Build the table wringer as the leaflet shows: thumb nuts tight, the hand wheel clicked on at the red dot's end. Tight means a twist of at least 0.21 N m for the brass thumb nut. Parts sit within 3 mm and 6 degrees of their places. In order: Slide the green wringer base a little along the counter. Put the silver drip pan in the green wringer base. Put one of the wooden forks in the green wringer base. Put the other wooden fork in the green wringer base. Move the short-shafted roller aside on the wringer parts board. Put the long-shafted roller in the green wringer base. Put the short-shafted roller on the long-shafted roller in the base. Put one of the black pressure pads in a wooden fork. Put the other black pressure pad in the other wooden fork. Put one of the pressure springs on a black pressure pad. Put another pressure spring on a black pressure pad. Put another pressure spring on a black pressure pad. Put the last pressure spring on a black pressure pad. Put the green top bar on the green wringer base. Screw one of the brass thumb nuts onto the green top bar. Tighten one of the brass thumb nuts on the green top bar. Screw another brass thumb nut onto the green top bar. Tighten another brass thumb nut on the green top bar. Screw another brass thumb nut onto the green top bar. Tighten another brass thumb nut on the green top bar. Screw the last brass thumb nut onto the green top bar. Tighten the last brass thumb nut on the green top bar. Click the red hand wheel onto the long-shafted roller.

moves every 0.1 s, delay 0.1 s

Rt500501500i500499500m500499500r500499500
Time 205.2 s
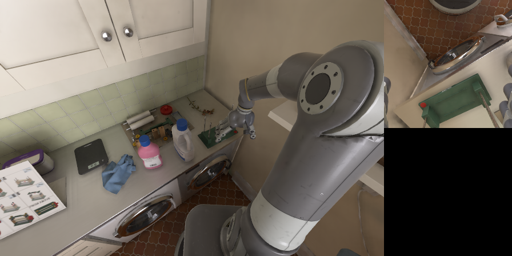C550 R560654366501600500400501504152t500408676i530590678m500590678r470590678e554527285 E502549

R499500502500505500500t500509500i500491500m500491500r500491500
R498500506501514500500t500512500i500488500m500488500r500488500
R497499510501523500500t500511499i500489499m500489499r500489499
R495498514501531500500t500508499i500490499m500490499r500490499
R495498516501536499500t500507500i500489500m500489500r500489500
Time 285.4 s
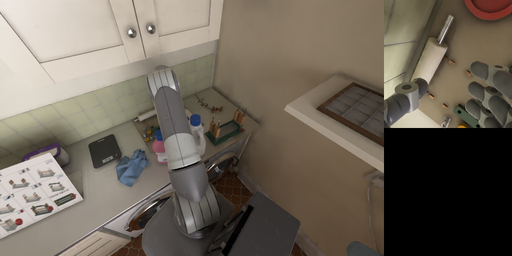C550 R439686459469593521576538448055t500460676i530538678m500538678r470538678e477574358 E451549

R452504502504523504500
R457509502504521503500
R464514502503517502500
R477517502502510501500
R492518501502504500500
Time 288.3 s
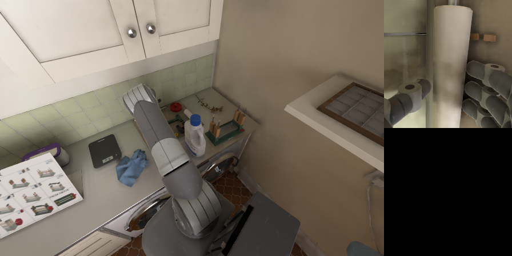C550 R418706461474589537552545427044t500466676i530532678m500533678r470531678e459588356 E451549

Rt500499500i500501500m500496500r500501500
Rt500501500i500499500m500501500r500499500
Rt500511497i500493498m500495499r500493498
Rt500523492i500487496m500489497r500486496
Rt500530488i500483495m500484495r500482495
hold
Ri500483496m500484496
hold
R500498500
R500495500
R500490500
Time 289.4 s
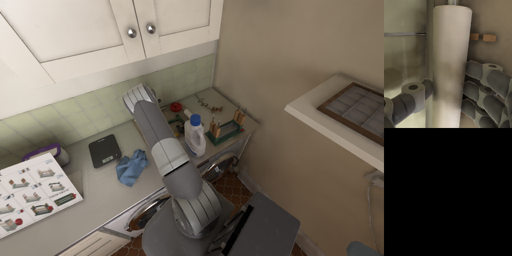C550 R418706461474589537552545427037t500470675i530530678m500530678r470530678e459587355 E451549

R500484500
R500479500
R501473499
R501476499
hold
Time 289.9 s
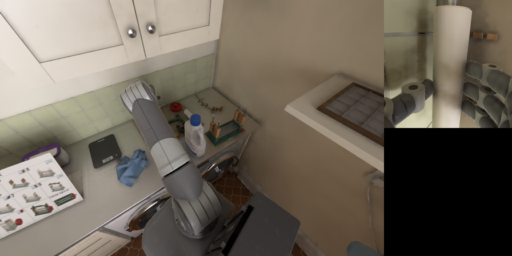C550 R418696461474589537552545427037t500470675i530530678m500530678r470530678e459581352 E451549

R500497500
hold
hold
hold
R500498499
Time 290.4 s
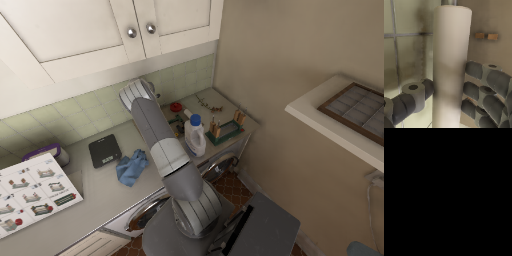C550 R418695461474589537552545427037t500470675i530530678m500530678r470530678e459581352 E451549

R500498499
R500497499
hold
hold
hold
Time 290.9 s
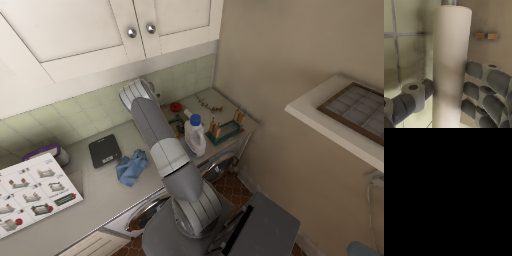C550 R418694461474589537552545427037t500470675i530530678m500530678r470530678e459581352 E451549

R511494497
R523489494
R535483492500501500500
R543480491
R546479490e529469496
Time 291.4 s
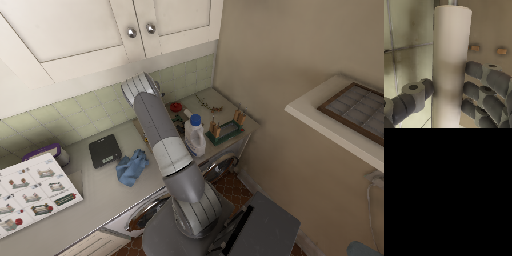C550 R432689458474589537551545427037t500470675i530530678m500530678r470530678e466570351 E451549

R547480489e531471495
R548479489499501500500
R548479489
R548479490
R548480489
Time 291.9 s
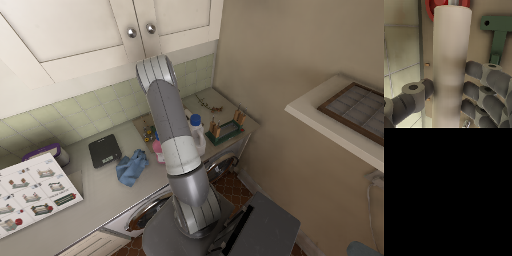C550 R458678453474589537550545426037t500470675i530530678m500530678r470530678e483556347 E451549

R548479489499501500500
R547479488
R547480488500501500500
R548481488
R549480487
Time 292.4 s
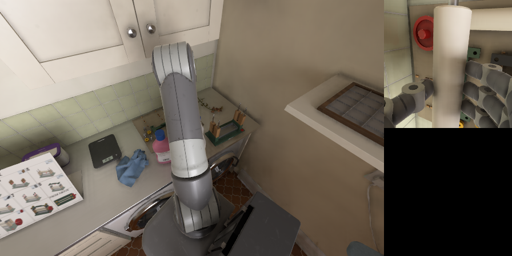C550 R485667446475589537549545426037t500470675i530530678m500530678r470529678e496546340 E451549

R548480486499501500500
R548480487e522488488
R548481487500501499500e522490488
R549482486
R548483485500501500500t500528489i500483494
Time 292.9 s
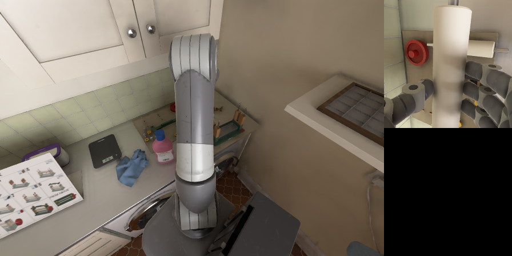C550 R511658439475589537548545425037t500470675i530530678m500530678r470529678e508539332 E451549

R548483485500501500500
R548484484
R548485484500501499500
R548488483
R548491482500501499500
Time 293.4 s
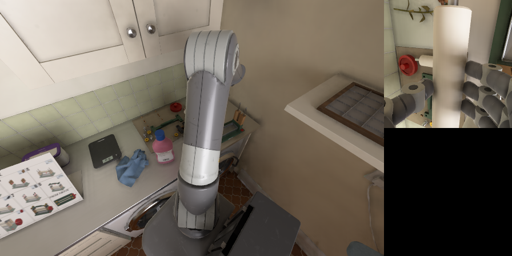C550 R538650430476589538547545424037t500470675i530530678m500530678r470529678e517536327 E451549

R549495482501501499500
R548502481501501499500
R543511482501501499500
R527523488501501499500
R511533495e514509511
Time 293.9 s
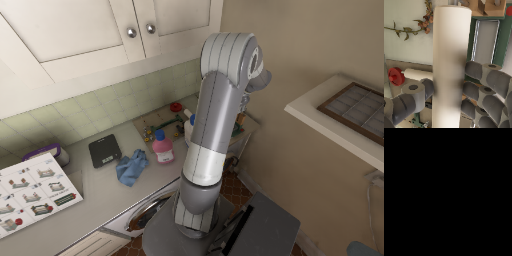C550 R561655422478589540546545424037t500470675i530530678m500530678r470529678e525538328 E451549

R502537499
R501536499
R500530499
R499521499
R499510499
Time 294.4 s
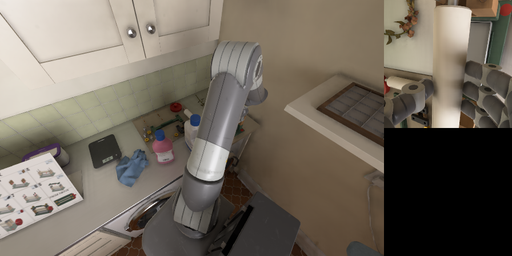C550 R562673421478589540546545424037t500470675i530529678m500529678r470529678e531544335 E451549

hold
R500498499
hold
hold
R499500499
R499501498
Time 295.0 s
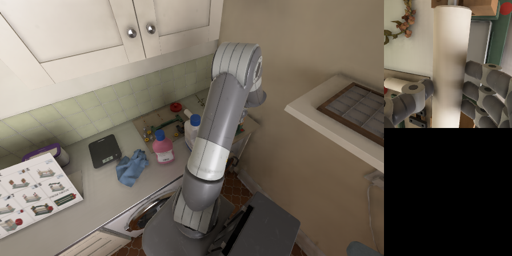C550 R562674421479589540546545424037t500470675i530529678m500529678r470529678e531545336 E451549

R499502498
R499502499
R500502499
R500502499500500499500
R500503499
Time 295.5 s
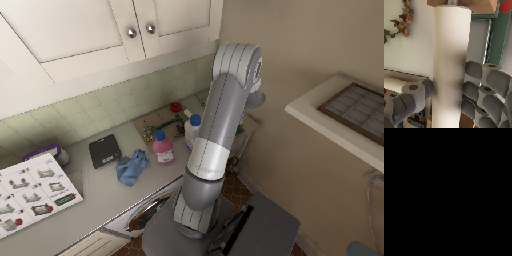C550 R562677421479589540546545423037t500470675i530529678m500529678r470529678e532545336 E451549

R500503500
hold
R500499499t500527490m500484495
hold
hold
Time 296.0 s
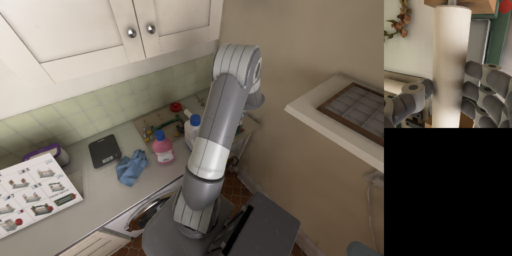C550 R562678421479589540546545423037t500469675i530529678m500529678r470529678e532546337 E451549

R500509500
R500519500
R500525500
R501524500
R501522499
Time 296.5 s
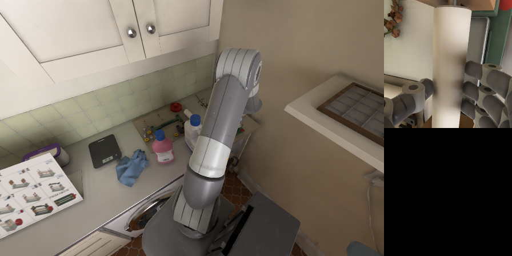C550 R562688421479589539546545423037t500469675i530529678m500529678r470529678e535551341 E451549

R500519499
R499510499
R500501499
R500498499
hold
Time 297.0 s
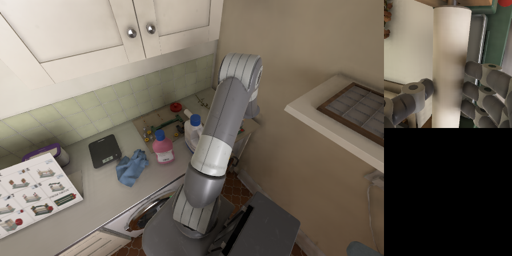C550 R562694421479589540546545423037t500469675i530529678m500529678r470529678e537554344 E451549

R500500500t500521493i500487496m500488496r500487496
Rt500507498i500496499m500496499r500496499
Rt500499500i500501500m500501500r500501500
Rt500498500i500502500m500502500r500502500
Rt500497500i500503500m500503500r500503500
Rt500496500i500504500m500504500r500504500
Rt500493500i500506500m500505500r500506500
Rt500495500
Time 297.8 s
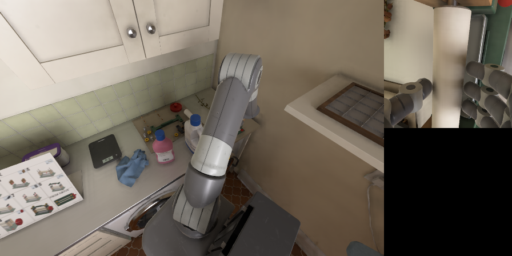C550 R562694421479589540546545424046t500465675i530534678m500534678r470534678e537554344 E451549

Rm500503500
Ri500501500
R500498500
R500488500
R499477500
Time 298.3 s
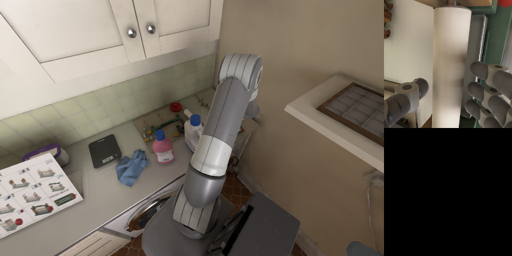C550 R562692421479589540546545424053t500461675i530538678m500537678r470538678e536553343 E451549

R496467502499497500500
R489465507498491499500e487487490
R477475515496480497500
R464489522494469495500
R458500526493464493500
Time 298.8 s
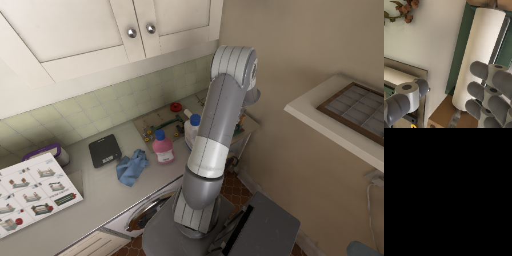C550 R552678427474592528568539438053t500461675i530538678m500537678r470538678e529550343 E451549

R457506526494464492500
R458508525495464492500
R457509525496464491500
R456510526498465491500
R456510525499465490500
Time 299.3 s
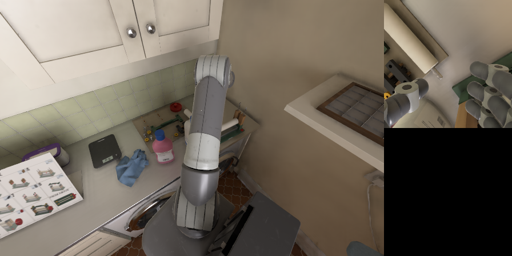C550 R529683439479598502598521496053t500461675i530538678m500537678r470538678e518562356 E451549

R457510525501465490500
R458512525502466490500
R463517522503469491500
R468521517503475493500
R481521510503485496500
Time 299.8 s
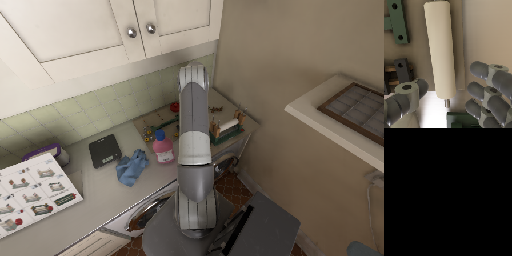C550 R509691450497600498584503554053t500461675i530538678m500537678r470538678e504575364 E451549

R493519504
R500511500501499500500
hold
hold
R499509500
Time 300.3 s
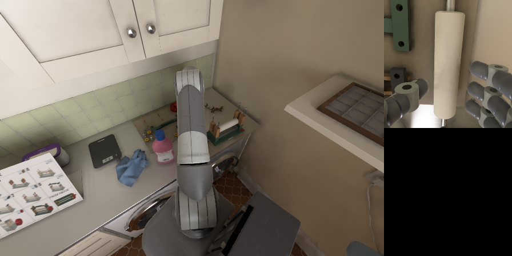C550 R507697451499600499581501558053t500461675i530538678m500537678r470538678e502577366 E451549

R497520500
R497523500
R499519501
R500513500
R501507500
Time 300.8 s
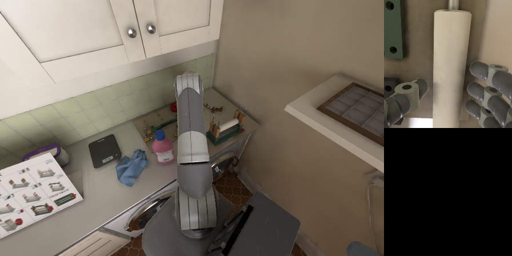C550 R506707452499600499581502558053t500461675i530538678m500537678r470538678e502583368 E451549

R500503499
R500501499
hold
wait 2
Rt500503500i500496500m500496500r500496500
Rt500504500i500495500r500495500
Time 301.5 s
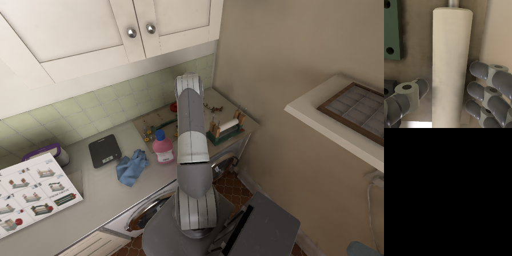C550 R506708451499600499581501558053t500461675i530537678m500537678r470537678e502584368 E451549

Ri500495500m500495500r500495500
Rt500504500i500495500m500496500r500495500
Rt500504500i500495500m500496500r500495500
Ri500495500m500496500r500495500
Rt500504500i500501500m500496500r500500499
